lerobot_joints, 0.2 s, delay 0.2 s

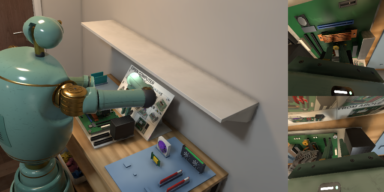R joints 93 31 -101 87 130 -99 91, 477 -149 93, -25 3 -97, -10 -99 -1, 24. L joints 50 17 -68 115 78 -120 -100, 398 -4 59, 22 -19 -96, 63 77 -1, 19. Torso joints 300. Base. Camera -404 -942 964, 68 51 -53, 66 -75 11
{"right_j1.pos": 93.4, "right_j2.pos": 30.6, "right_j3.pos": -101.3, "right_j4.pos": 87.3, "right_j5.pos": 129.8, "right_j6.pos": -98.9, "right_j7.pos": 91.3, "right_grip.pos": 21, "left_j1.pos": 50.5, "left_j2.pos": 16.7, "left_j3.pos": -68.0, "left_j4.pos": 114.8, "left_j5.pos": 77.7, "left_j6.pos": -119.7, "left_j7.pos": -100.3, "left_grip.pos": 17, "t1.pos": 300.4, "forward.pos": 0.0, "left.pos": 0.0, "turn_left.pos": 0.0}

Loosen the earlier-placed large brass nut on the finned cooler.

{"right_j1.pos": 93.5, "right_j2.pos": 30.6, "right_j3.pos": -101.3, "right_j4.pos": 87.4, "right_j5.pos": 129.9, "right_j6.pos": -99.0, "right_j7.pos": 91.4, "right_grip.pos": 21, "left_j1.pos": 50.0, "left_j2.pos": 14.3, "left_j3.pos": -68.7, "left_j4.pos": 114.5, "left_j5.pos": 77.3, "left_j6.pos": -126.4, "left_j7.pos": -82.7, "left_grip.pos": 0, "t1.pos": 299.8, "forward.pos": 0.0, "left.pos": 0.0, "turn_left.pos": 0.0}
